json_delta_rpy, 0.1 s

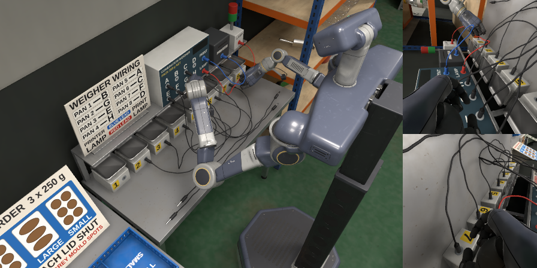R 566 -329 87, 71 -14 -69, -1 98 -21, 9, tips 18 30 106, 18 64 108, 6 43 74, -10 40 66, -21 39 60. L 596 70 273, 71 0 -71, 0 100 0, 10, tips 18 -30 107, 18 -65 108, 6 -44 74, -10 -41 66, -21 -39 59. Base. Camera -145 917 1236, 42 -53 -74, -79 -62 -1

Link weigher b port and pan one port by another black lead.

{"right": {"position": {"x": -3.3, "y": -1.0, "z": 0.9}, "rotation": {"roll": 0.2, "pitch": 0.0, "yaw": -1.0}, "index": {"index_x": 0.1, "index_y": 1.1, "index_z": -0.1}}, "left": {"position": {"x": -5.5, "y": 0.3, "z": 2.7}, "rotation": {"roll": 0.0, "pitch": 0.0, "yaw": 0.3}}}
